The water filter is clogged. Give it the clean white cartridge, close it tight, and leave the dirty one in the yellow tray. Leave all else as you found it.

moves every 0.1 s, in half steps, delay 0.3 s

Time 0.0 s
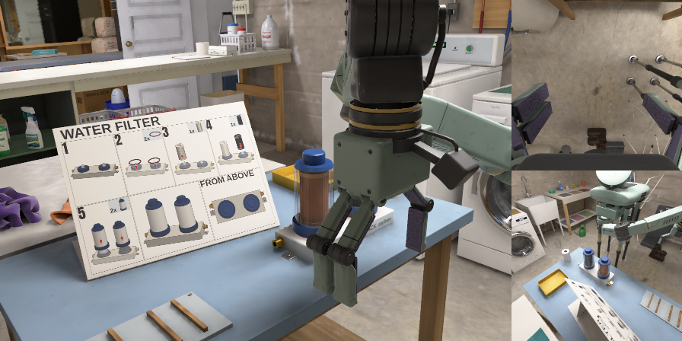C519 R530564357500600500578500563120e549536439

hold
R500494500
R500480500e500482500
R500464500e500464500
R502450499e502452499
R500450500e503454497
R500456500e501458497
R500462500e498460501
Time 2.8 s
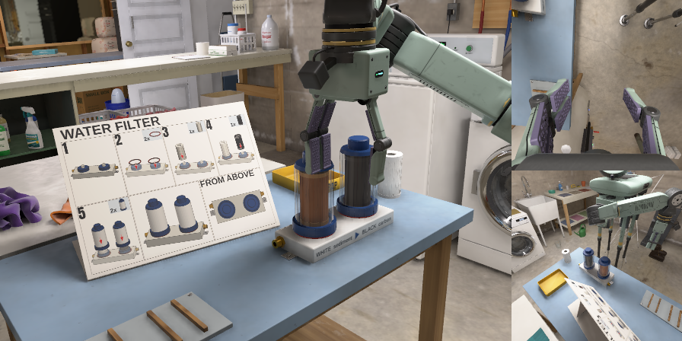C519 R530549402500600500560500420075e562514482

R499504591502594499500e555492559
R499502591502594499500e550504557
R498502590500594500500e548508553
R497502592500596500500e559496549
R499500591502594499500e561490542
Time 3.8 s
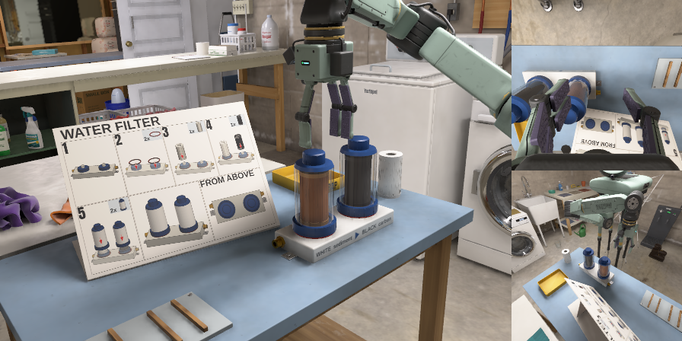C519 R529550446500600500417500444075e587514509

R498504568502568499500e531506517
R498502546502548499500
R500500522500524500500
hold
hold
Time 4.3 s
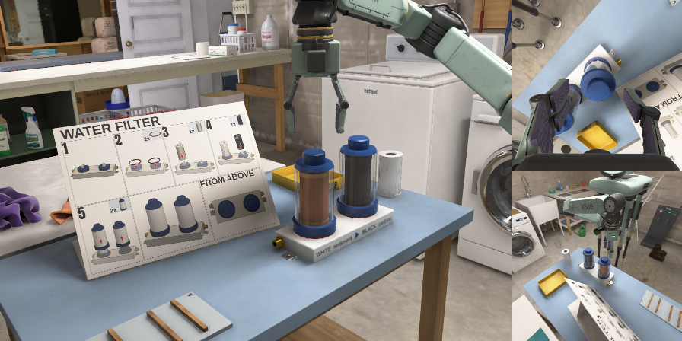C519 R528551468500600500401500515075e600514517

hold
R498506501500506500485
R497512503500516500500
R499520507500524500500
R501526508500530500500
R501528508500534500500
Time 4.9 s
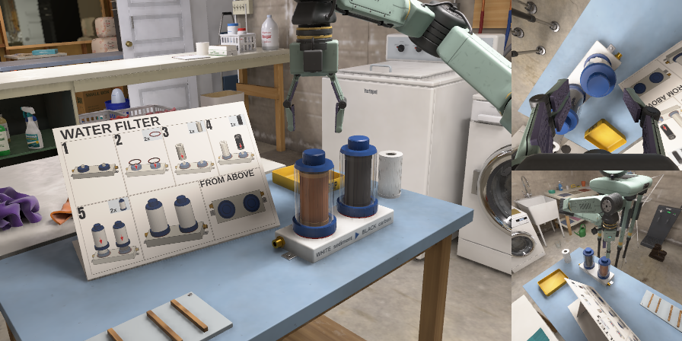C519 R528551469500600500402500520075e601514517

R499528509502534499500
R499522507500526500500
R500518504500518500500
R501520502
R500522500
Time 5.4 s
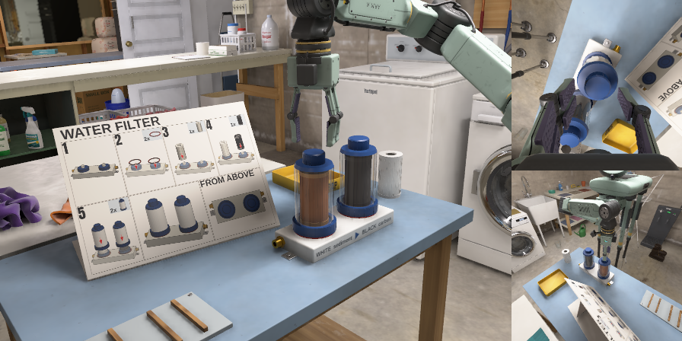C519 R528558471500600500411500545060e604513517

R500526500
R500524500
R500516500
hold
R500500500
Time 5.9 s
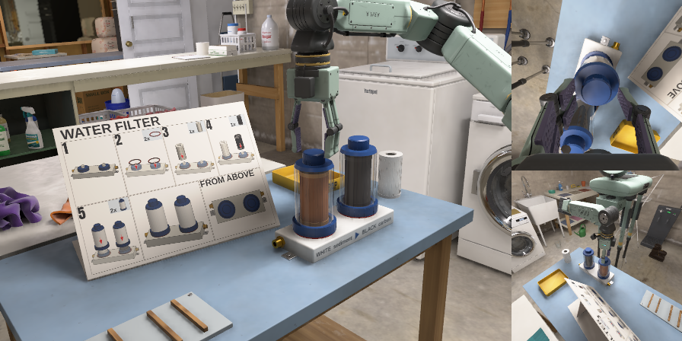C519 R528563471500600500415500552060e604514518

R500500500500500500460
R500500500500500500460
R500500500500500500460
R500500500500500500460
R500500500500500500460
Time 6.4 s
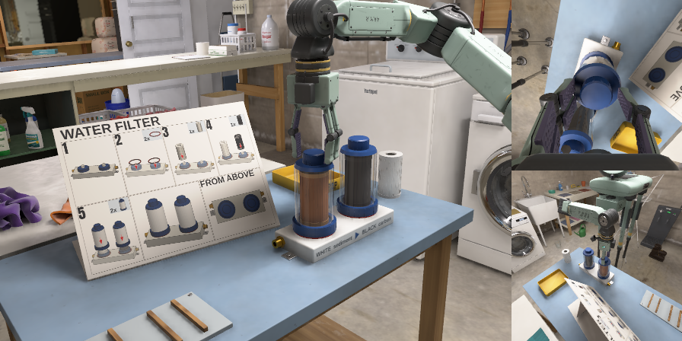C519 R528565471500600500415500552057e604515518

R500500500500500500490
R500500500500500500490
R500500500500500500490
hold
hold
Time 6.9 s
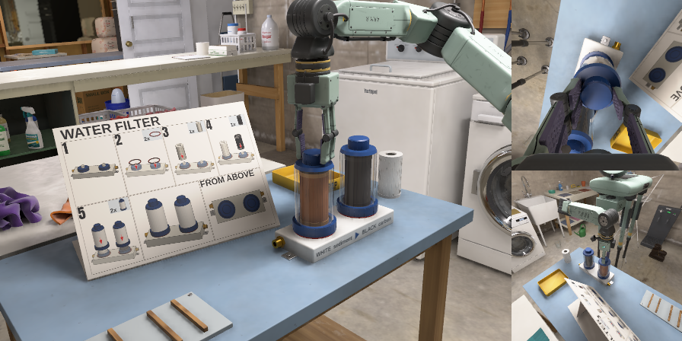C519 R528565471500600500415500552043e604515518

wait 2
R500500500500484500500e496514506
R500500500500462500500
R500500500500428500500
R500500500500404500500
R500500500500394500500
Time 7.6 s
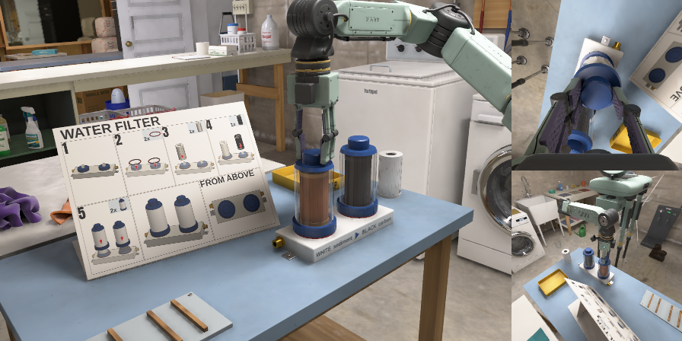C519 R528565471500600500411500546042e603517519

R500500500500390500500e479546513
R500500500500388500500
R502500499500390500500e492520506
R502500499499392498500e497510503
R503500501499390498500e504496500
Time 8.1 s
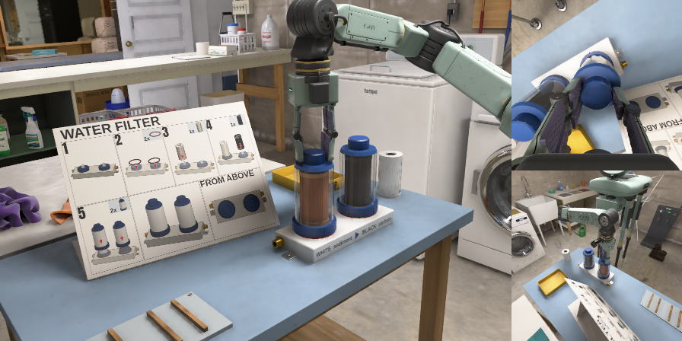C519 R528565471500600501407500462042e599527522

R503498501499390498500e500502500
R503498501499390498500e506492500
R503498501499392498500
R503498503499390498500e504492498
R502500504499390498500
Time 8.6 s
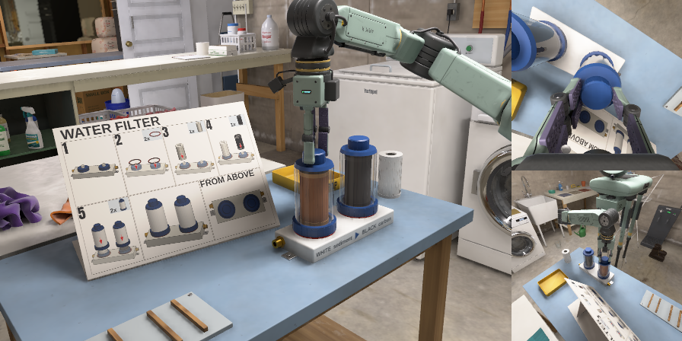C519 R528565471500600500479500402042e598528522

R502500504499392498500e502496499
R502500504499392498500e500500500
R502500504499392498500e504492498
R502500504502392499500e500500500
R502500504502390499500e502496499
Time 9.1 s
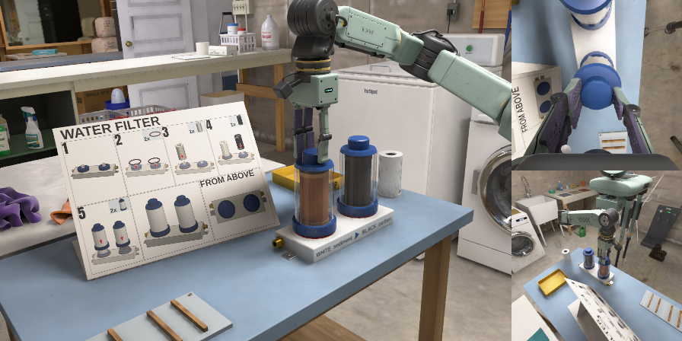C519 R528565471500600500563500422042e598528522

R500500504502392499500e500498500
R500500504502390499500e504492498
R500500504502392499500e502498499
R500498504502390499500e498504501
R498498505502390499500e498502501
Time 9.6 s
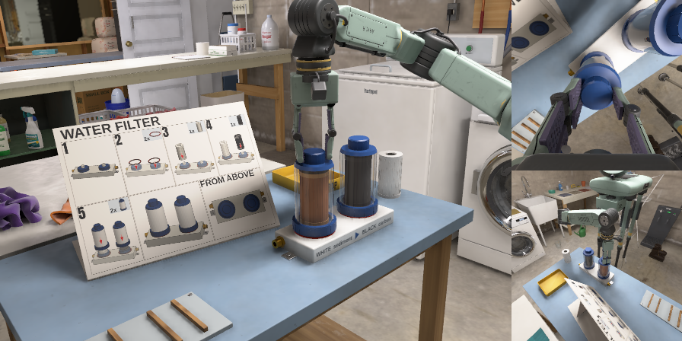C519 R529565471500600500598500518042e599528523

R498498505502392499500e497498499
R498498505502390499500e501492497
R497498503502388499500
R497498503502392499500e497500499
R497498503500400500500e499496498
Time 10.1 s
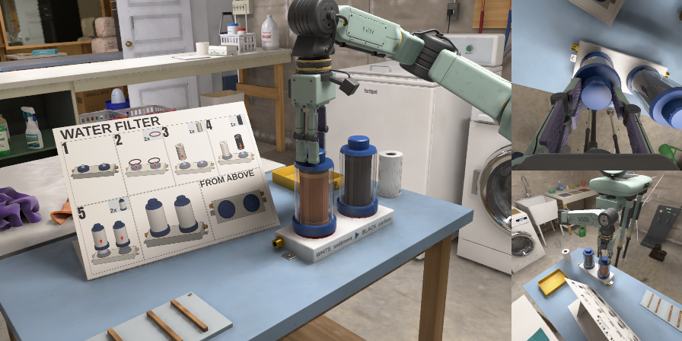C519 R528565472500600500550500587042e598529523

R497498503501434502500
hold
R499500503501496502500
hold
hold
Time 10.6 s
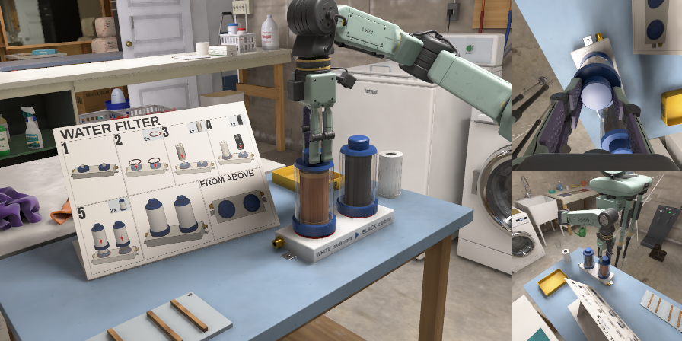C519 R528565472500600500464500593042e598529523

R498500501500502500514
R498500501500502500512
hold
hold
hold
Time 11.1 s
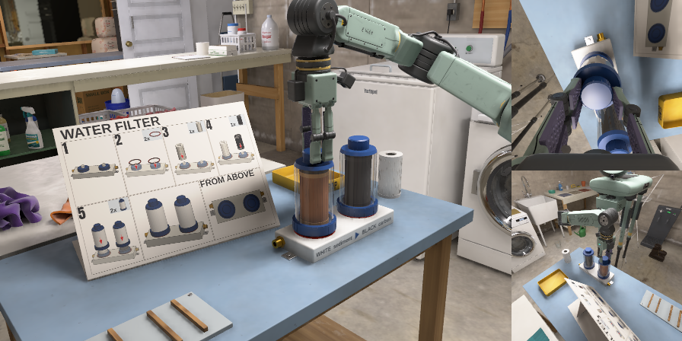C519 R528565472500600500464500593043e598530523

hold
R498500501500506500500
R498500501500538500500
R500500500500576500500
R502500499502600499500
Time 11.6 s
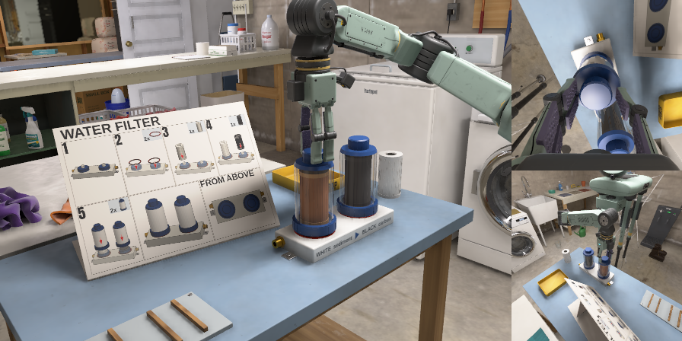C519 R528565472500600500465500594054e598529523

R500500500501612502500e523450488
R500500500501614502500
R503500501500616500500e510480494
R502500499500614500500e498504501
R500498500500614500500e501504502
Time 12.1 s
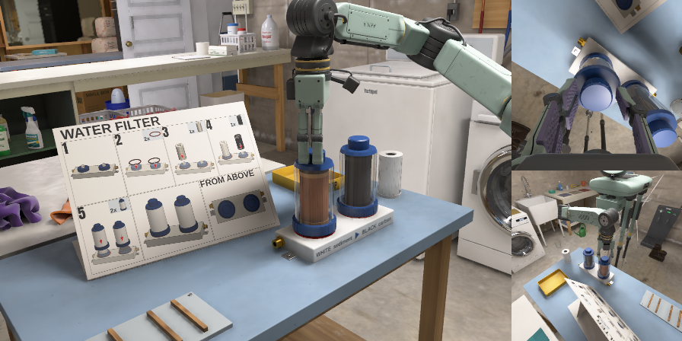C519 R528565472500600501547499588054e602519520

R500498500500614500500e502498499
R500500500500612500500e504494498
R498500501501614502500e499504503
R498500501501614502500e499504503
R500500500500614500500e499506503
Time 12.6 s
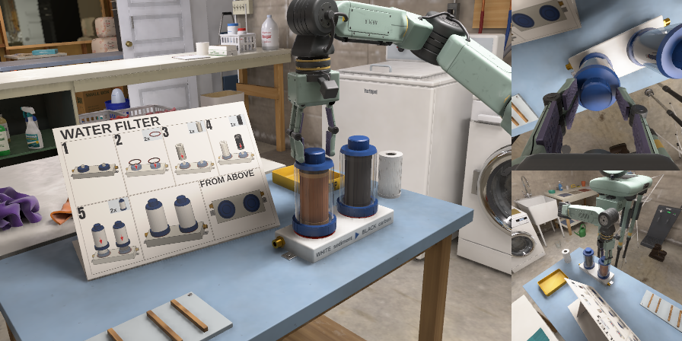C519 R529565472501600500600499506054e602519520

R500500500500616500500e504496498
R500500500500616500500e502498499
R500500500500612500500e499504503
R500500500500614500500e501500502
R499500498501614502500e499506503
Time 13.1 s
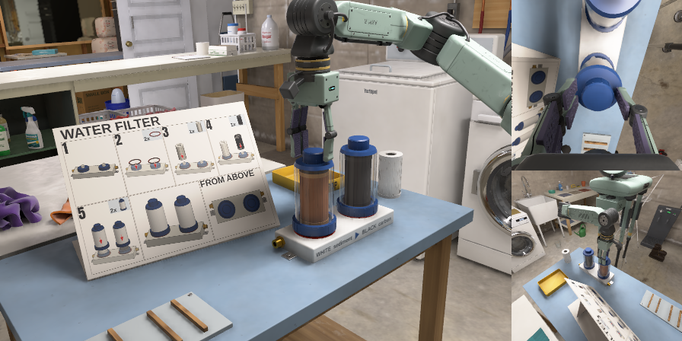C519 R529565471501600500558500418054e602519520

R500500500501616502500e504496498
R500500500500614500500e500500500
R500500500500614500500e502496499
R500500500500614500500e498504501
R500500500500612500500e499506503
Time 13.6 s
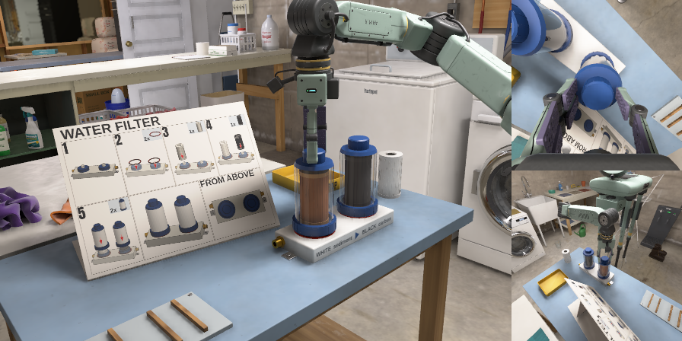C519 R528565471500600500470500405054e602519520

R500500500500616500500e500500500
R500500500500614500500e500498500
R500500500500614500500e504494498
R500500500500614500500
R500500500500606500500e505488496
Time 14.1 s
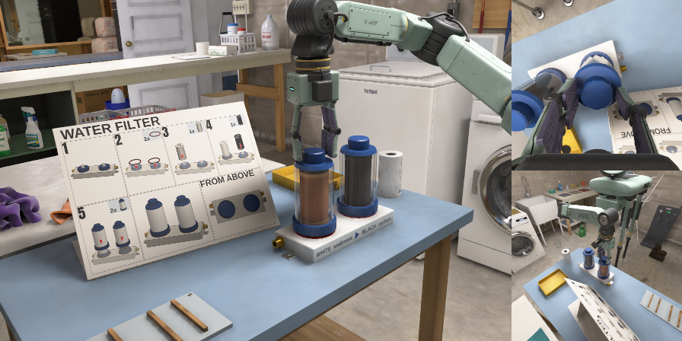C519 R528565471500600500403500476054e602519520

R500498500500570500500e496506502
hold
R500500500500504500500
R500498500500500500460
R500500500500500500460
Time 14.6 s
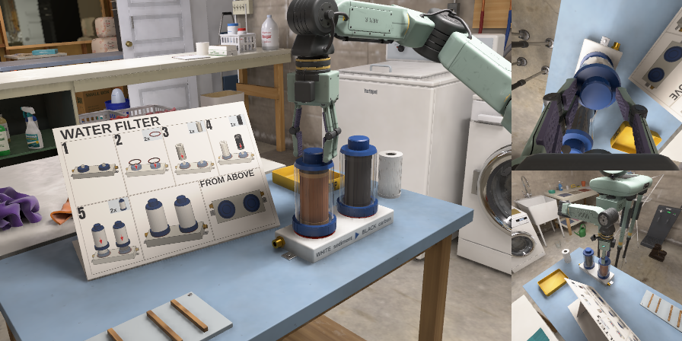C519 R527565472500600500416500554054e603518520

R501502502500500500460
hold
R500500500
hold
R500500500500500500460
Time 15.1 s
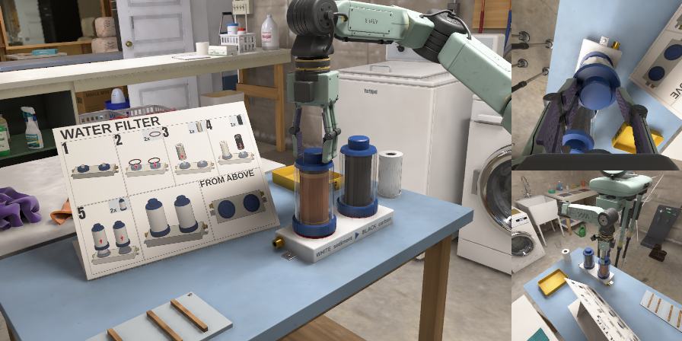C519 R528565472500600500416500555054e603518520

R500500500500500500460
R498500501500500500490
R498500501502500499490
R498500501500494500490
R498500501500472500500
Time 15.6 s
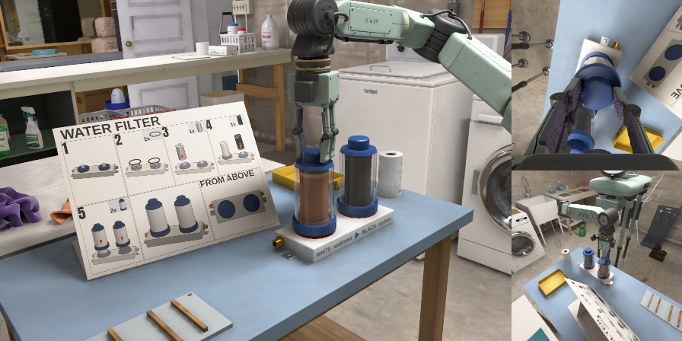C519 R528565471500600500416500554043e603518520

R498500501500444500500
R498500501500416500500e483538511
R498498501500394500500
R500498500500384500500
R500498500500384500500e492520506
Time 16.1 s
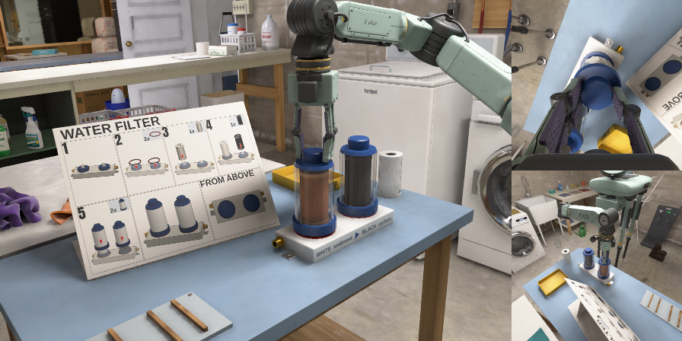C519 R528564471500600500402500522042e601522521

R500500500500382500500e495514504
R500500500500382500500e500500500
R500500500499382498500e498506501
R501500502499384498500e502496499
R501500502499384498500e498504501
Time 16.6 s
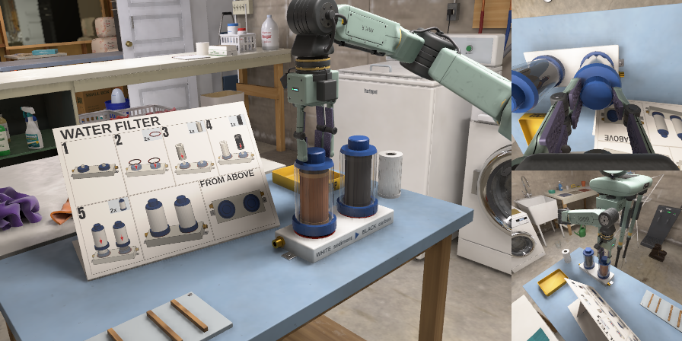C519 R528564471500600500424500435042e598527522

R503500501500384500500e503498501
R503500501500382500500e503500501
R503500501500382500500e506492500
R502500504499384498500e500502500
R502500504499384498500e503500501
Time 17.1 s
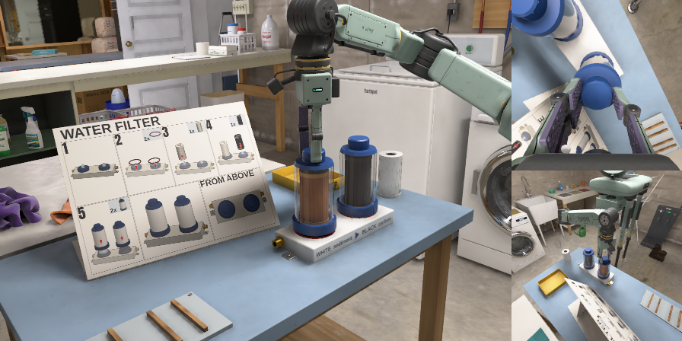C519 R528564471500600500518500402042e598528522

R502500504499382498500e498504501
R502500504500382500500e500500500
R502500504502386499500e498504501
R500498504502384499500e500500500
R500498504502386499500e497502499
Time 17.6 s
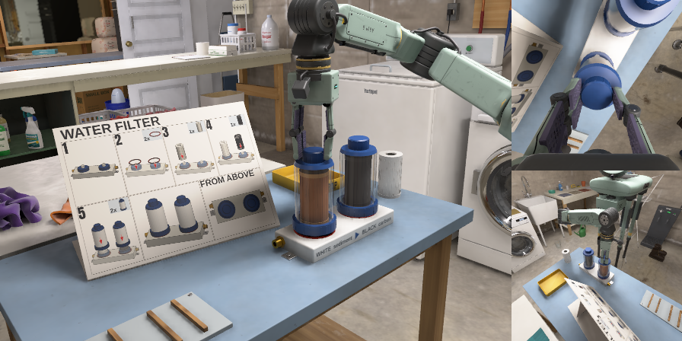C519 R528564471500600500594500466042e599528522

R500498504502384499500e501494497
R500498504502384499500e503488497
R500500504502384499500e502494499
R499500503502384499500e499496498
R499500503502384499500e497500499
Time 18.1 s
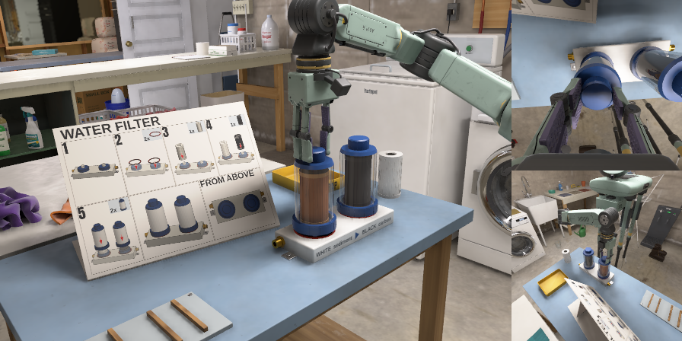C519 R528564471500600500577500564042e598528522

R499500503502384499500
R499500503502390499500e488520503
R498500501502428499500
Re502494499
hold
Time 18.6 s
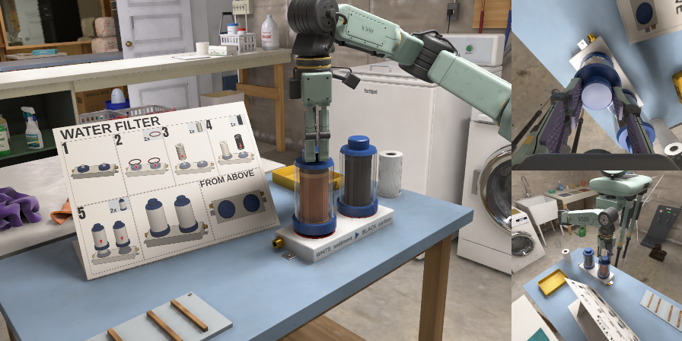C519 R528564472500600500484500599042e598529523

hold
R498500501500500500514
R498500501500500500512
hold
hold
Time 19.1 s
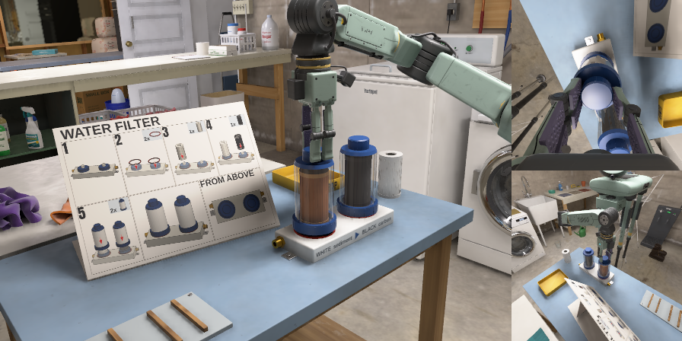C519 R528564472500600500464500593042e597530523

hold
hold
R500500500500506500500
R500500500500538500500
R500500500500576500500
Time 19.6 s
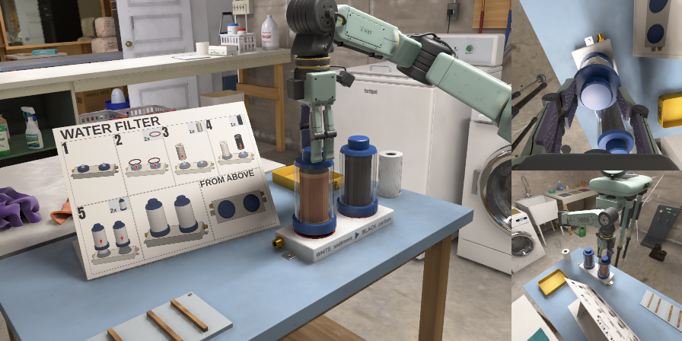C519 R528564472500600500464500593055e597530523

R500500500500598500500e520456492
R500500500500606500500
R500500500500610500500
R500500500500610500500e512474493
R500500500500610500500e507486495
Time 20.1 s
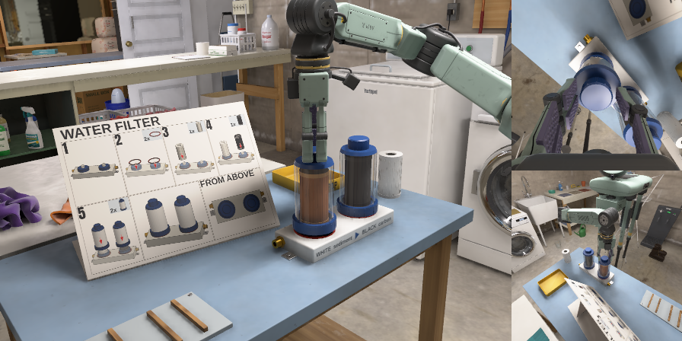C519 R528564472500600500526500596054e601522521

R500500500500610500500e498504501
R500500500500610500500e502498499
R500500500501610502500e498504501
R500500500500610500500e500500500
R500498500500608500500e496506502
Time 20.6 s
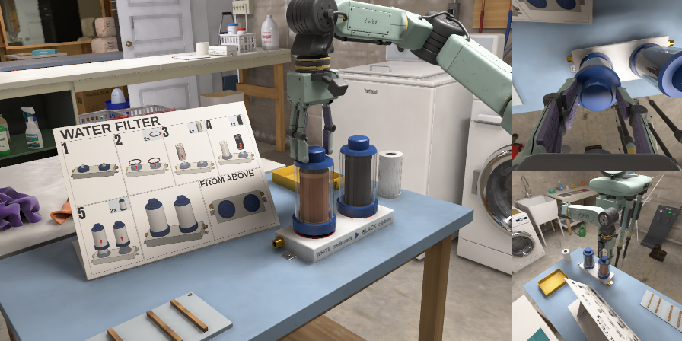C519 R528564472501600500595499532054e602519520

R501498502500608500500e502496499
R500500500500608500500e500500500
R500500500500610500500e504494498
R500502500500610500500e500500500
R500500500500608500500e498504501
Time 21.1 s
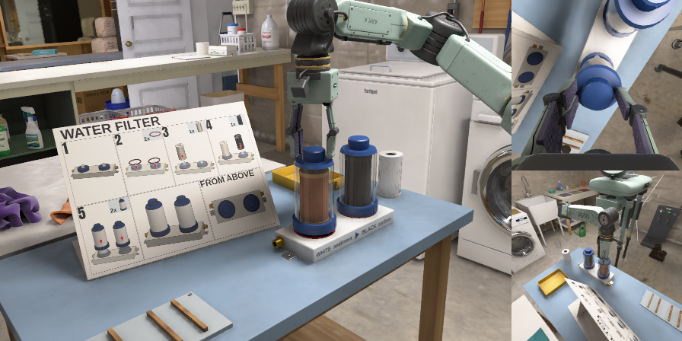C519 R529564472500600500585500448054e602519520

R500500500500608500500e500502500
R500500500500610500500e500500500
R501500502500610500500e502496499
R500500500500610500500e496506502
R500500500502608499500e499498498
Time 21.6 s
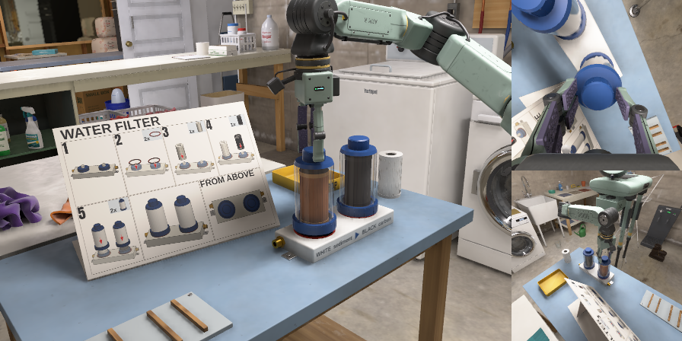C519 R528564471500600500505500400054e602519520

R500500500500610500500e498502501
R500500500501610502500e502498499
R500500500501610502500e498504501
R500502500500602500500
R500500500500566500500
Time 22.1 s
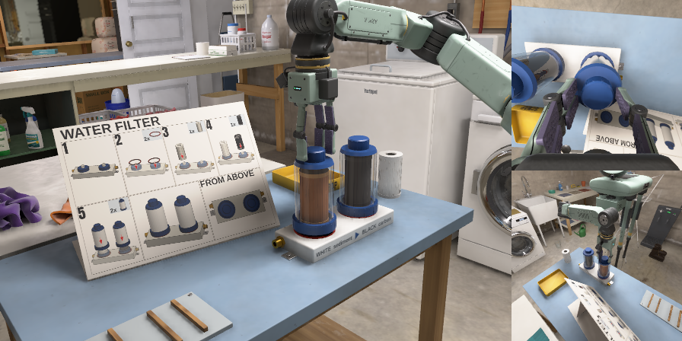C519 R528564471500600500420500441054e602519520

hold
R500500500500504500500
R500502500499500498460e494508502
R500500500500500500460
R500500500500498500460
